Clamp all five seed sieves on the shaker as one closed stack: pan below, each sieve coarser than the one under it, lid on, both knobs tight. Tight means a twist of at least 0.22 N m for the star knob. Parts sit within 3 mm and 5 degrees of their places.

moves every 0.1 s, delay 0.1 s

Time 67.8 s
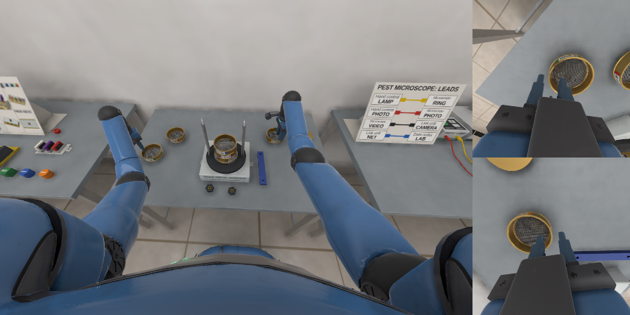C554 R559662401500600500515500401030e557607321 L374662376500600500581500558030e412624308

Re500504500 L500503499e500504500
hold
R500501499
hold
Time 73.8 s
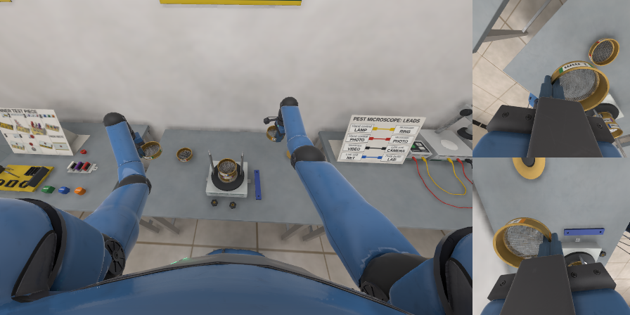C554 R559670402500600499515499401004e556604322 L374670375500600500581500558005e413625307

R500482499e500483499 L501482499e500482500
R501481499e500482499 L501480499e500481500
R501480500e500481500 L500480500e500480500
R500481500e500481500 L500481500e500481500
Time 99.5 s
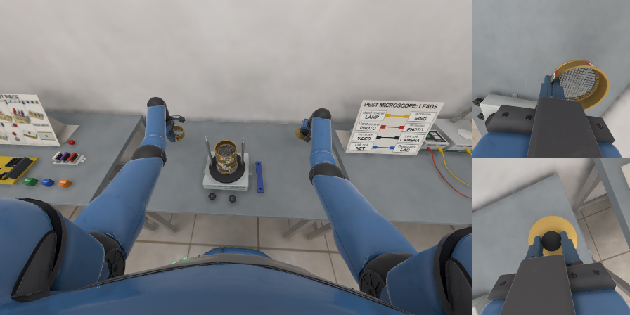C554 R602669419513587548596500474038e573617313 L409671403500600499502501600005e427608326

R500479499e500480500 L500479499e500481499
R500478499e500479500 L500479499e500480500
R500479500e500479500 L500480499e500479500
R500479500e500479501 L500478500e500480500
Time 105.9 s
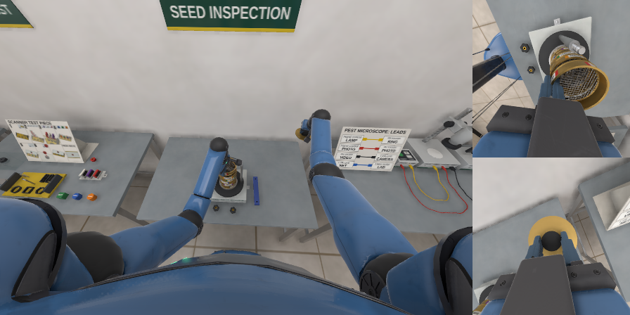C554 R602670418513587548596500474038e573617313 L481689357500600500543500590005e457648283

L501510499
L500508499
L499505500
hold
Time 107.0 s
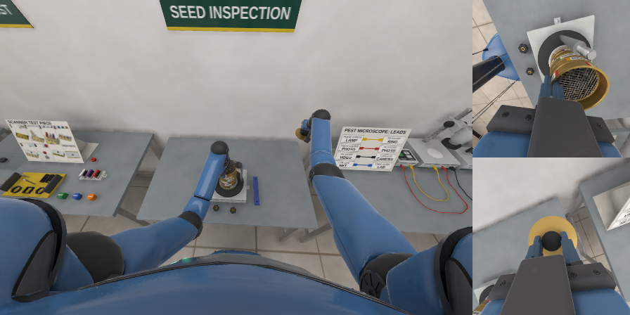C554 R602670418513587548596500474038e573617313 L481693357500600500543500590005e457648282

hold
hold
hold
hold
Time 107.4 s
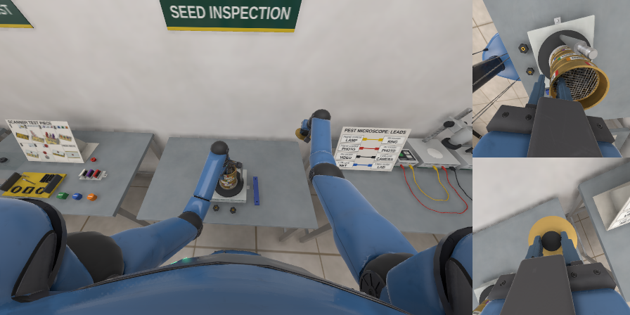C554 R602670419513587548596500474038e573617313 L481693357500600500543500590026e457648282

hold
L500496500
L500491500
L499483498
L498477494502501500509
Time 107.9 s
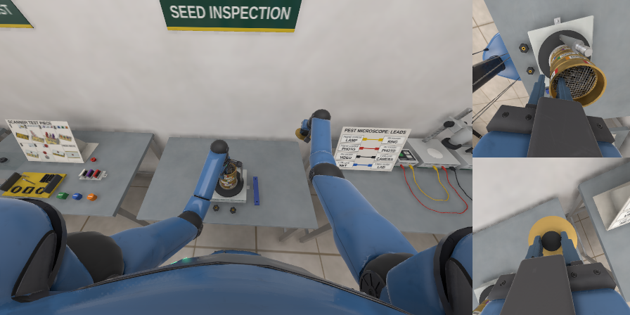C554 R602670418513587548596500474038e573617313 L481689357500600500543500590026e457648282

L493480483507504500500
L487487472511508500517
L481494472511511501500
L477498478508513502512
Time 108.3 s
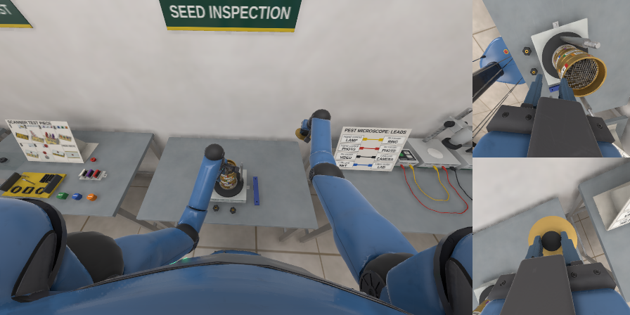C554 R602670418513587548596500474038e573617313 L476683347501599514552488584043e452653268

R496498498 L475501487505515504500
R492499496 L475502495502516505505
R485499492500499500500 L475501498501516505500
R478497488500498500500 L475501498501516505505
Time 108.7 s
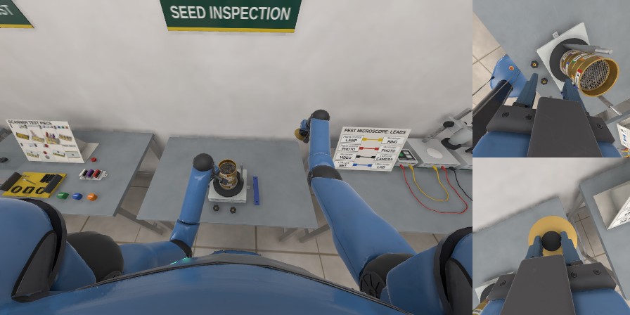C554 R600670417513587548596500474038e572619312 L466683344499598519569488571053e449655262

R470494482500497500500 L475500497501516506500
R464492478500497500500 L474500495501516506505
R460493476500496500500 L474500496501516505500
R460495476499496500500 L475501497501516505505
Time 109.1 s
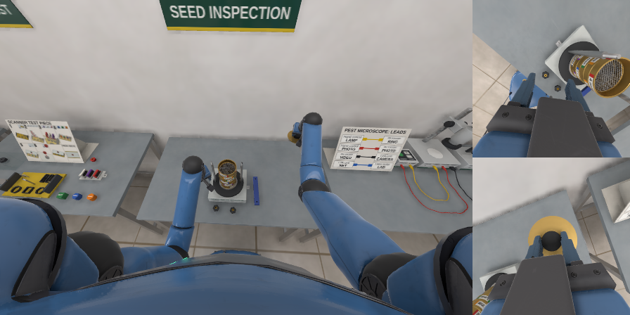C554 R583667408511586549598500479038e564632302 L454683343496598521587493548063e447655257

R461496477499497500500 L476501497502516505500
R461496479500497500500 L477500497502516505504
R460496479500496500500 L479500498502517504500
R460495478500496500500 L481500498502517502504
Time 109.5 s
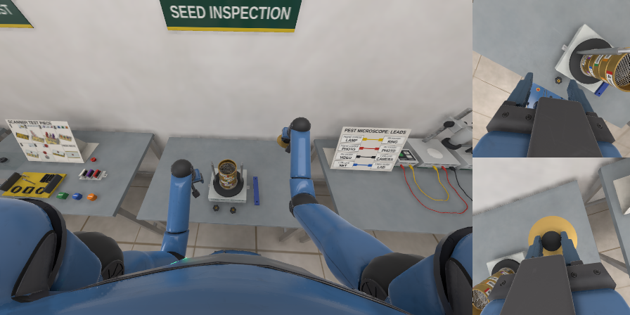C554 R566665398508586550599499484038e557640293 L444684342495597525597498524072e446656252

R459494478500496501500 L483500498503516501500
R458495478500496501500 L485500499503516500503
R457497480499496500500 L486500500503517500500
R456499482499496500500 L486500501503517499503
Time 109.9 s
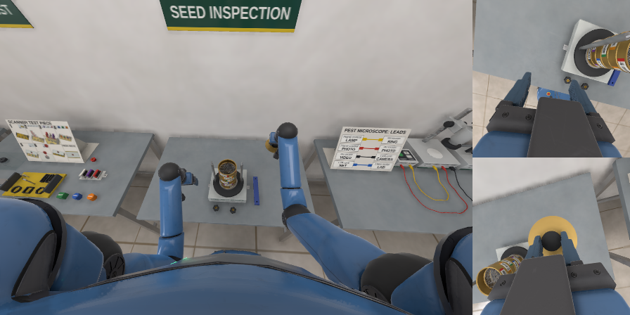C554 R550663389505586550599500489038e552643287 L437684341501596529600498502079e446656250

R455499485500496500500 L487501500503516499500
R456500487500495500500 L487501499503516499504
R457499486500495500500 L486500499503517499500
R457498485500495501500 L486500499504517500503
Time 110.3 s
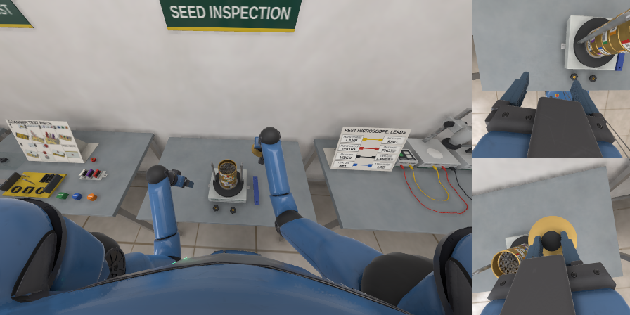C554 R530663383502587550600500496038e545645283 L431684341511594532597497476086e445656249

R457498485500495500500 L486500499504516500500
R458499485500496500500 L486500499503516500503
R457500485500496500500 L486500500503516500500
R455502486500496500500 L486501500503516499500
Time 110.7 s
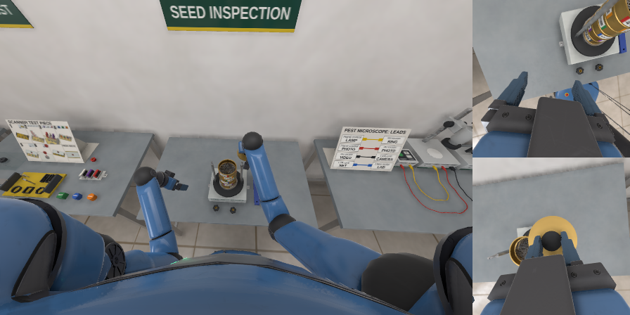C554 R509663375499587550600499504038e537646279 L424684341521592533586499449091e444656253

R455505488 L488500499502514499500
R458510489500499501500 L491500499502511500503
R465516490500499501500 L494500499501507500500
R474521492 L497499499500504500500
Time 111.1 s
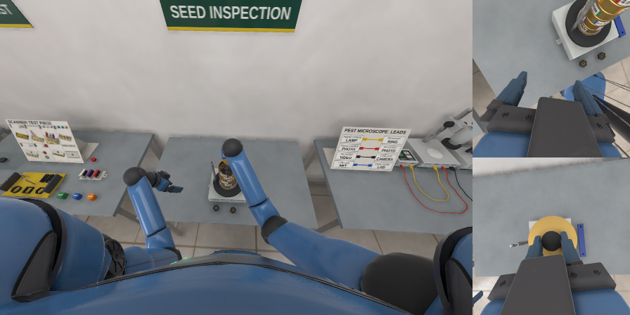C554 R492666371497587550600500506038e533645278 L420685341527591532577500436094e442655255

R486523495
R496522497
R500516498
R500509499 L500500500
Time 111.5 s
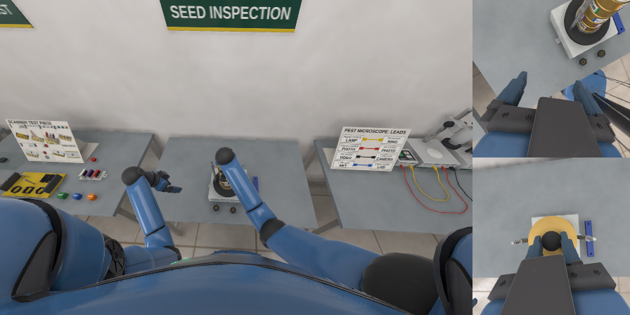C554 R487676369497587550600500506038e531646275 L420685341528591531575499434094e441655256

R500503500
hold
R500499500
hold
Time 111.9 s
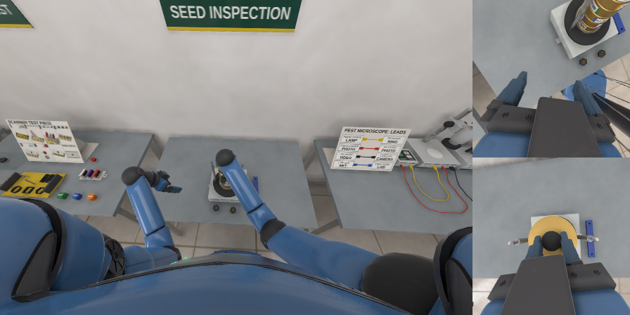C554 R487678369497587550600500506038e531646275 L420685341528591531575499434094e441655256

hold
R500500500
R500502500
R500506500
R500509500
R500509500
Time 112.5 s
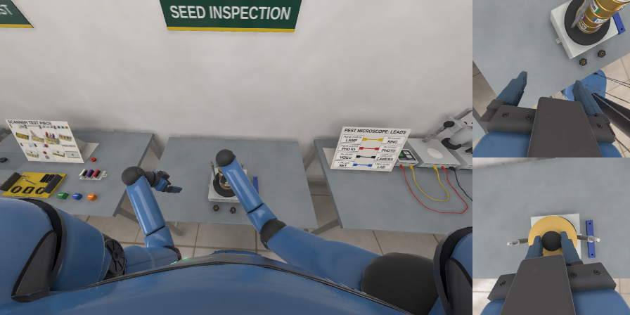C554 R486679369497587550600500506038e531646275 L420685341528591531575500434094e441655256

R500508499
R501507499
R500506500
R500504500
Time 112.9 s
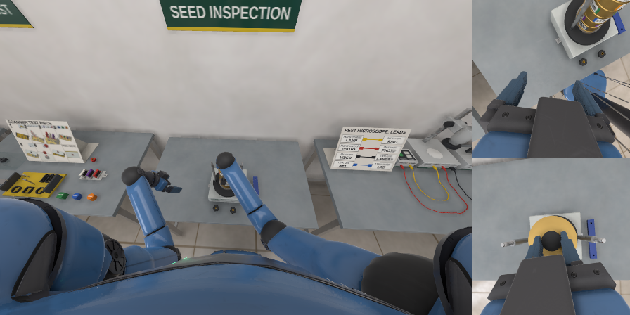C554 R487683369497587550600500506038e532647274 L420685341528591531575499434094e441655256

R500502499
hold
hold
hold
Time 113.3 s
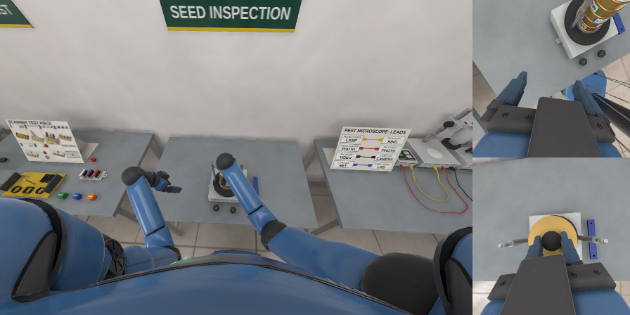C554 R486684369497586550600500506038e532647274 L420685341528591531575500434094e441655256

R500501500499500500521
R501500500
hold
R500500501
hold
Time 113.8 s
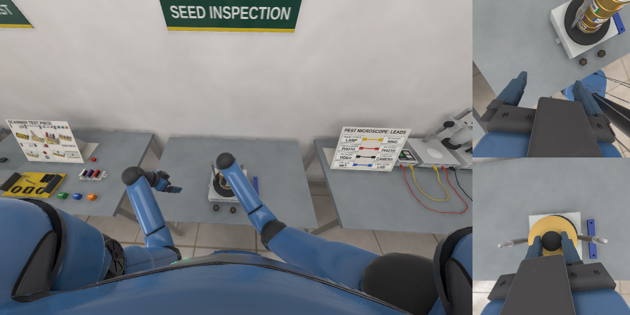C554 R487684369497587550600500506053e532647274 L420685341528591531575499434094e441655256

R500499500
hold
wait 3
R500496500
R501492498
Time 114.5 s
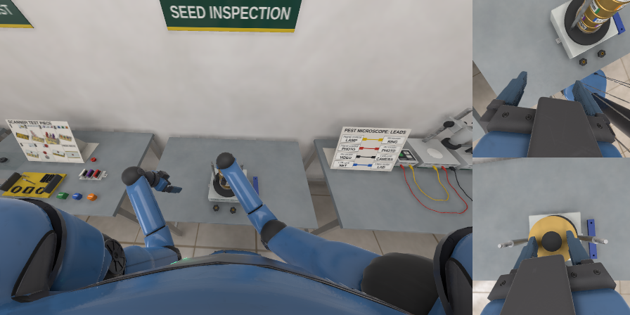C554 R487684369497587549600500506059e532647274 L420685341528591531575500434094e441655256

R502485493
R504482486499500500500
R508485474498501500500
R514491463497501500500
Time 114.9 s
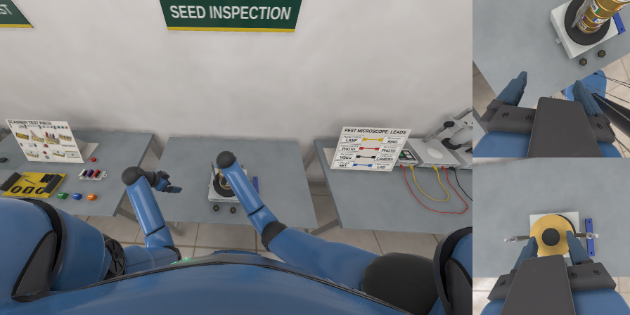C554 R488678366497587549600500506059e532647273 L420685341528591531575499434094e441655256

R522498462495501500500
R529504468494502500503
R536510480494502499500
R541514490493501499500
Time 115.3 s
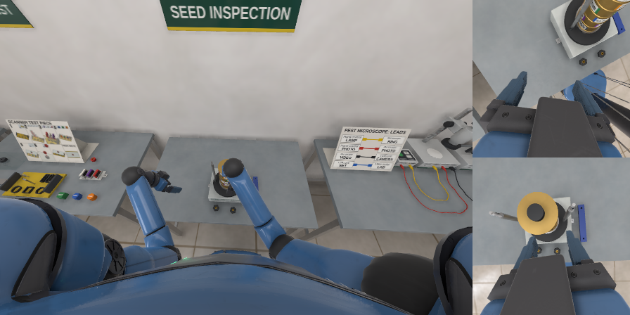C554 R498677350498590543600501504061e541653261 L420685341528591531575499434094e441655257

R543516494492501500495
R542516496492501500494
R542517497492502499500
R540519499491502499500
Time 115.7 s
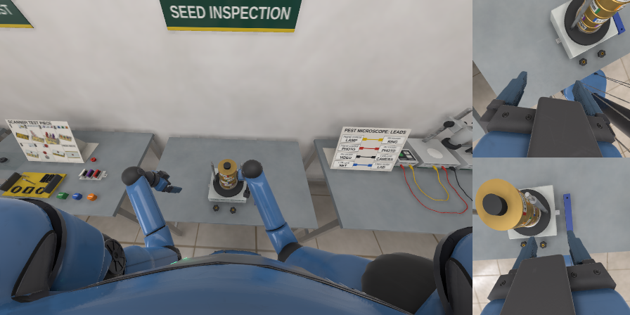C554 R515683347498594533600501503062e546654258 L420685341528591531575499434094e441655256

R531525507490501499500
R522531517488501499497
R514533522487502500500
R508534523488502500500
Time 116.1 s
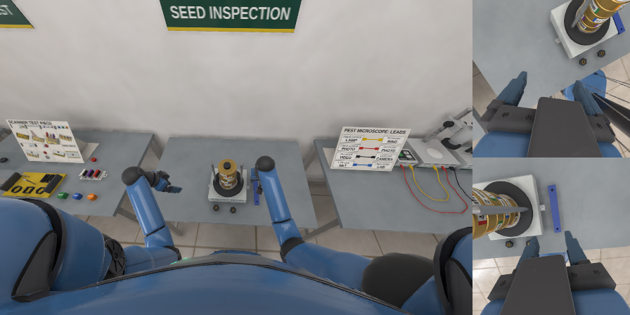C554 R529695351500598518600500501053e548653265 L420684341528591531575500434094e441655257

R504536520490501500500
R503538515492501500497
R502541508
R501542504499500500500
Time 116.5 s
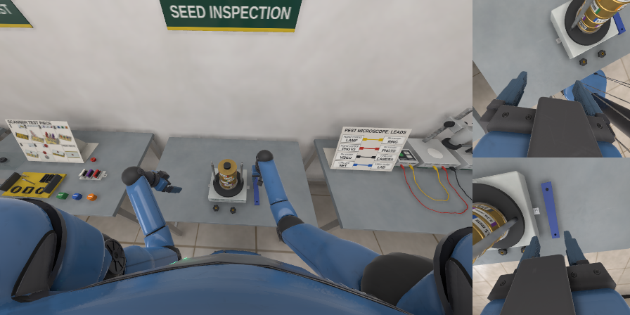C554 R532711359500600501600500498050e547647280 L420685341528591531575499434094e441655256

R500536501
R500528500
R500520500
R499511501
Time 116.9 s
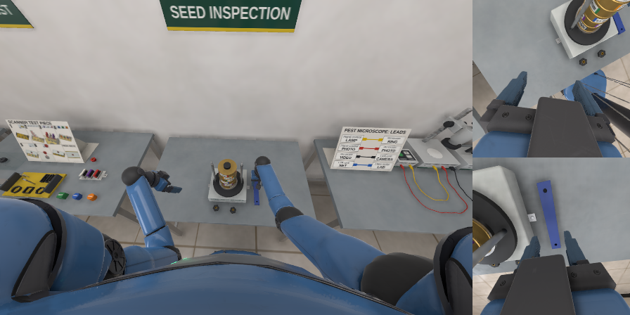C554 R532729360500600499600500498050e546643287 L420685341528591531575500434094e441655256

R499504501
R500501499
hold
hold
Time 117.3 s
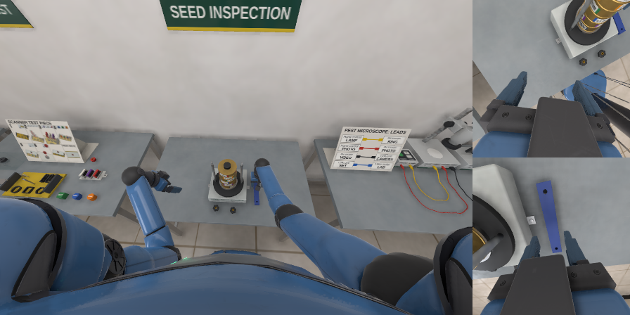C554 R532731360500600500600500498050e545643287 L420685341528591531575499434094e441655256

R500500500
R500503500 L500499500
R500507500e499505502 Le499506501
R500512500e500512501 Le498512503
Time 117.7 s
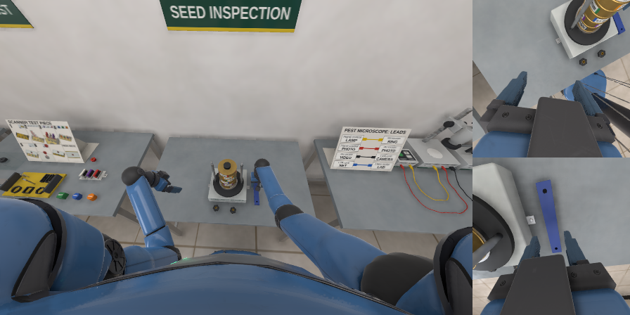C554 R532731360500600500600500498050e545643287 L420684341528591531575500434094e441655256

R500514500e500517500 Le497516504
R500514500e500517500 Le497516505
R500513500e500515500 Le497514505
R500510500e500511500 L500500500e498510503
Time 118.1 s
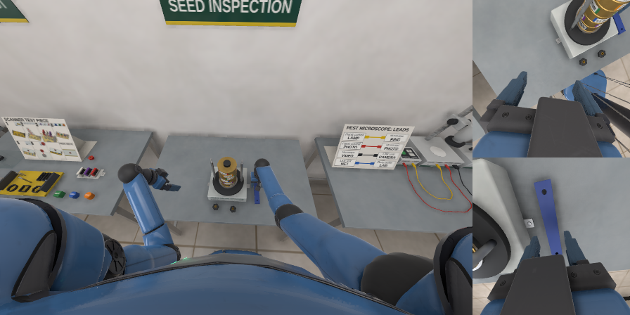C554 R532731360500600500600500498050e545644287 L420677341528591531575500434094e440656259

R500505500
hold
hold
R500500499
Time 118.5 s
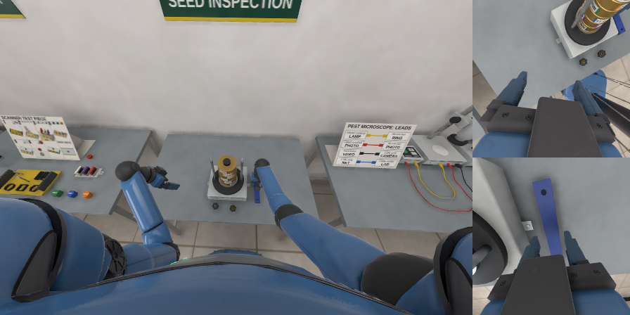C554 R532731361500600500600500498050e545643287 L420675341528591531575500434094e439655259

hold
R500500500500500500503
R500501500
R500502500
R500505500500500500497
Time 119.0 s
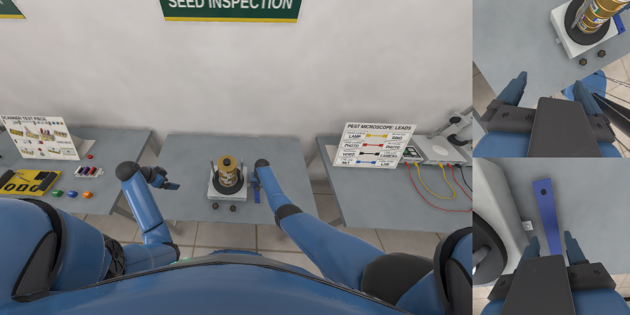C554 R532732360500600500600500498053e545643287 L420676341528591531575500434094e439655259

R500508500500500500492
R501512500
R501515501500500500491
R501515501
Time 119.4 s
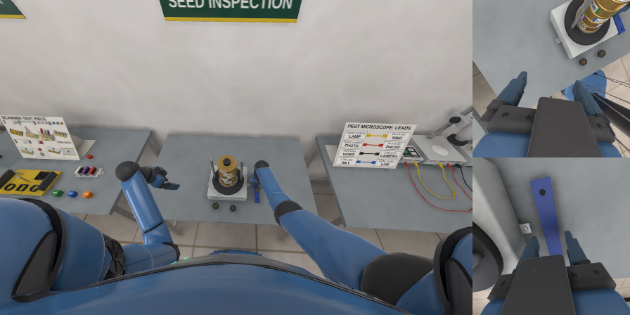C554 R532736360500600500600500498047e545641290 L420676341528591531575500434094e439655259

R500512501
R500509500
R501505500
hold
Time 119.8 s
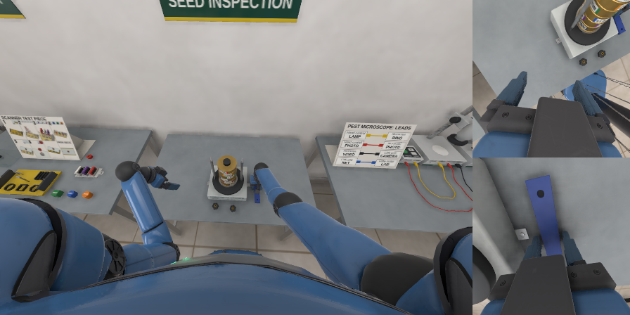C554 R532741361500600500600500498044e544637296 L420676341528591531575500434094e440655259

R500500500
hold
R500500500500500500460
R500500500500500500460
R500500500500500500460
hold
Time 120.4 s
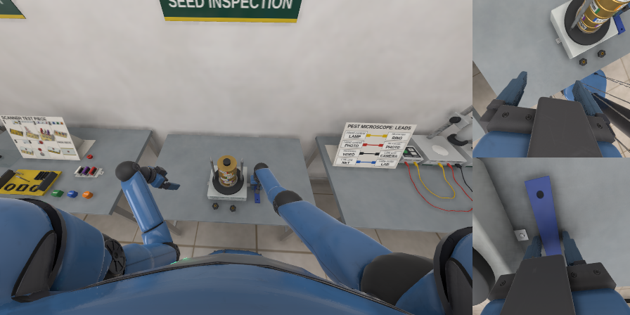C554 R533741361500600500600500498044e544636297 L420676341528591531575499434094e439655259

R500499499500500500462
hold
hold
hold
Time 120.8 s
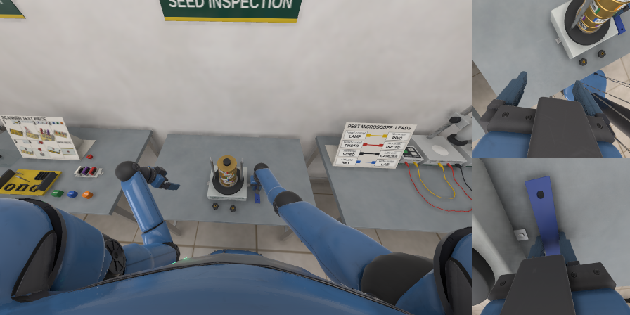C554 R533741361500600500600500498032e544636296 L420676341528591531575499434094e439655259

hold
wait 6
R500495500
R500489500
R500481500
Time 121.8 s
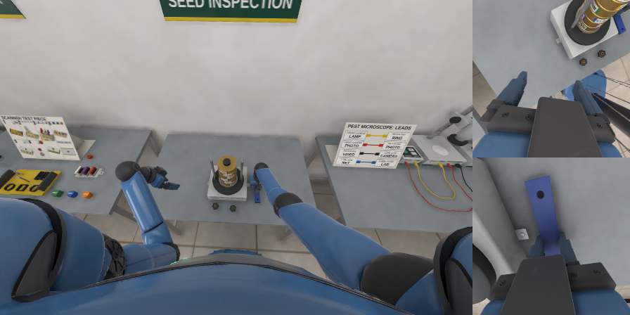C554 R533740361500600500600500498032e544637295 L420676341528591531575499434094e439655259

R500473500
R501463500
R502456502501498499500
R503454507502495499500
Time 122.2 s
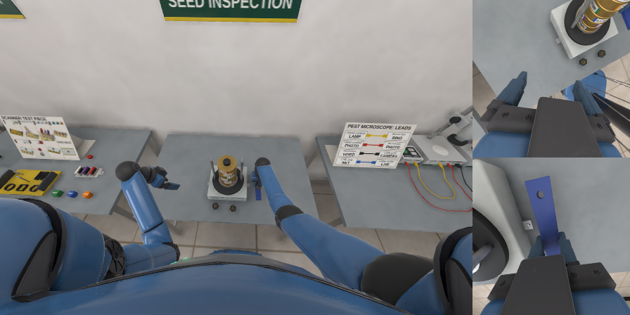C554 R533726361500600500600500499032e546643287 L420676341528591531575499434094e439655259

R505455510502493500500
R508456513502491499500
R510457515503490499500
R510457516504489499500
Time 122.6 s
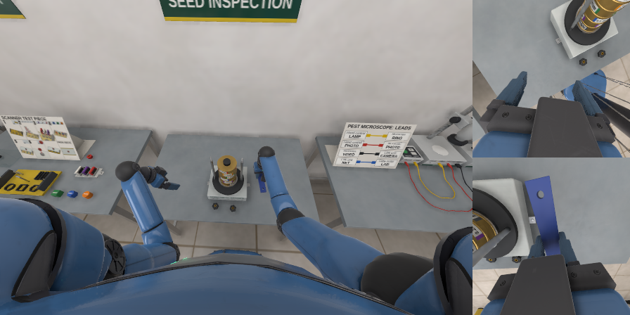C554 R536704367501600505599499513032e547645284 L420676341528591531575499434094e439655259

R510457516504489499500
R508456516504488499500
R504456516504487498500
R499456515504485498500
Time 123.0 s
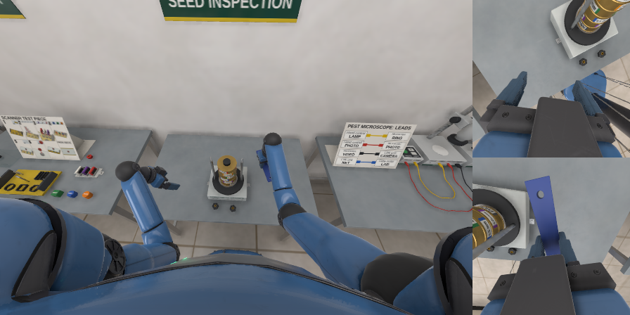C554 R539688373501599511596496528032e548643288 L420676341528591531575500434094e439655259

R496456515504484498500
R494457514504484497500
R492459512504483497500
R486469508502483497500
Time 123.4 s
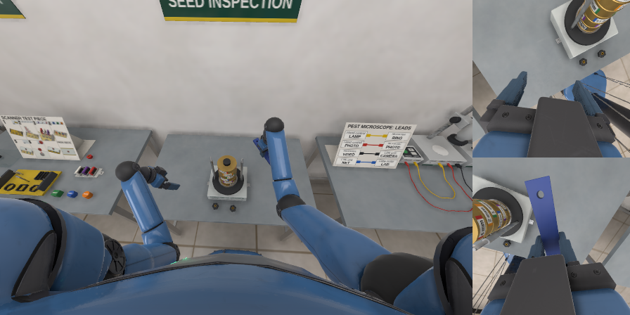C554 R538669379501599517586490551032e547639294 L420676341528591531575499434094e439655259

R481481504500483497500
R476490501499483497500
R473496499499482498500
R472498497499483498500
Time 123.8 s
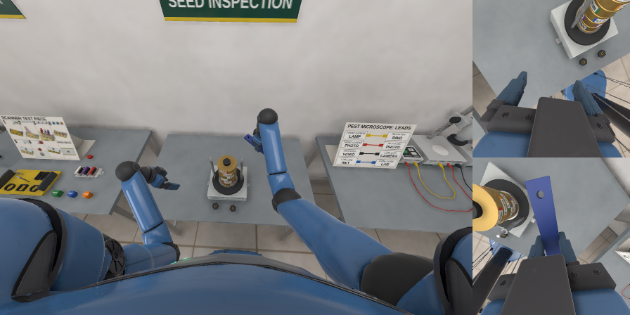C554 R528661381501599517568487572032e543635298 L420676341528591531575500434094e439655259

R473497496499483497500
R472496497499483497500
R472497497498483498500
R470497496498483498500
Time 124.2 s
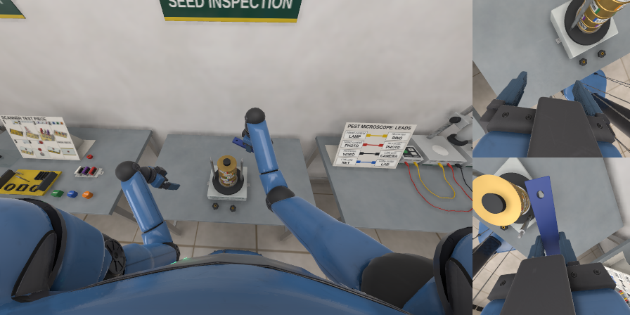C554 R516661380501599515546486588032e537633299 L420676341528591531575500434094e439655259

R467498494498483498500
R463499489497483498500
R460501484496485499500
R463501484495488499500
